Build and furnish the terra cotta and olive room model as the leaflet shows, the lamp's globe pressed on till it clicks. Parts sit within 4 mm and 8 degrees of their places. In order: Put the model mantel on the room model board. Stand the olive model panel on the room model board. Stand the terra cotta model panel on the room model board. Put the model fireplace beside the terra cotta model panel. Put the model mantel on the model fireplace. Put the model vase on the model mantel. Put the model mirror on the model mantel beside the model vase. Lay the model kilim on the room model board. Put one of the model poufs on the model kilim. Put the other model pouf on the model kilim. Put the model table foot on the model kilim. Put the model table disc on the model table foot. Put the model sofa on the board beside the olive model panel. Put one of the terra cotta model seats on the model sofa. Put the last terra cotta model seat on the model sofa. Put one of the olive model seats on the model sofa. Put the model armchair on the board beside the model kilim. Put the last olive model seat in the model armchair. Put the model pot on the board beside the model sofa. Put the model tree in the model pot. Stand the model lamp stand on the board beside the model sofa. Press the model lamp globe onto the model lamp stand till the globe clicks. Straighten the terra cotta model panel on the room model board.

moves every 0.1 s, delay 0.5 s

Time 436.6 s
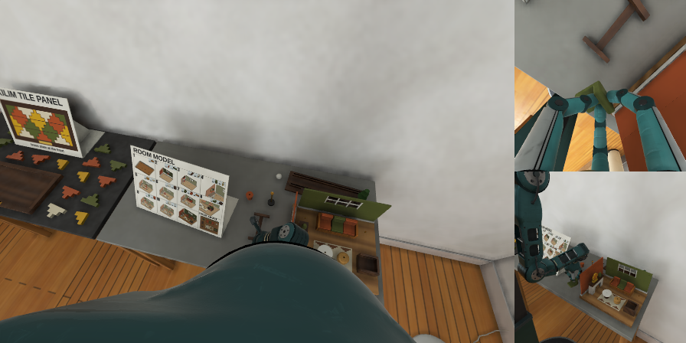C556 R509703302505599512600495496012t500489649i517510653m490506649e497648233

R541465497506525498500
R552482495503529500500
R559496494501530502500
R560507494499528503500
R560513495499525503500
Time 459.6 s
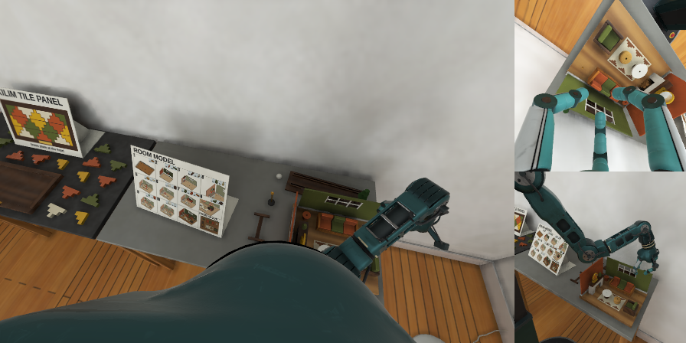C556 R604669312487599511401487506043t500470652i526515652m474515652e543634272

B556500500
B557500500
B553500500
B545500500
B533500500
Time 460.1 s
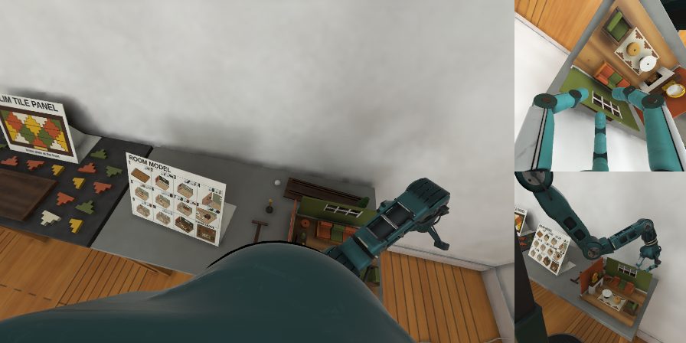C556 R604669312488599512401487506043t500470652i526515652m474515652e543635273

B518500500
hold
hold
hold
hold
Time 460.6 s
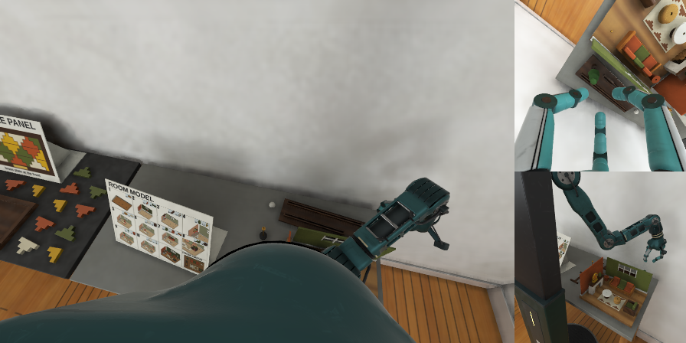C556 R603670311487599511401487506043t500470652i526515652m474515652e542634271

hold
hold
R499515506497500501500
R497528508495500502500
R496533508494500503500
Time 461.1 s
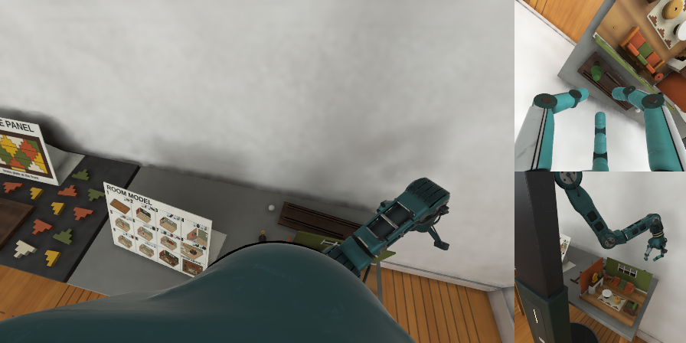C556 R604669312487599511401487506043t500470652i526515652m474515652e543635273

R496533508494500503500
R498531506496500502500
R500526503
R500515501
R499505499
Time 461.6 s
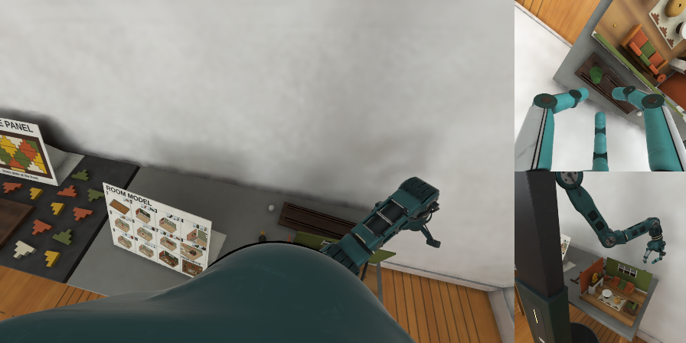C556 R603679315484599505402484507043t500470652i526515652m474515652e542633275

hold
hold
R499509501498500499500
R498518501497501499500
R498522501498501499500
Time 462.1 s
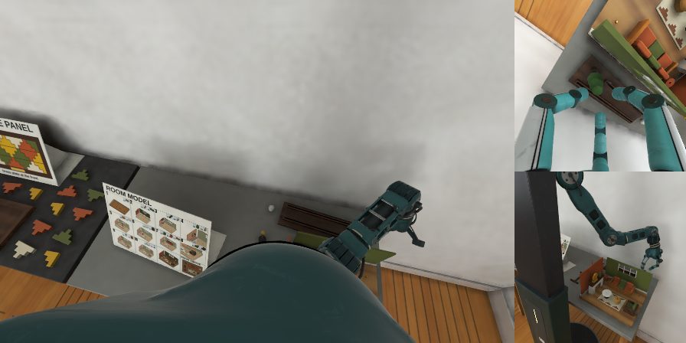C556 R602690316482598501402482507043t500470652i526515652m474515652e542633276

R499521500
R500519499
R500515500
R500508500
hold
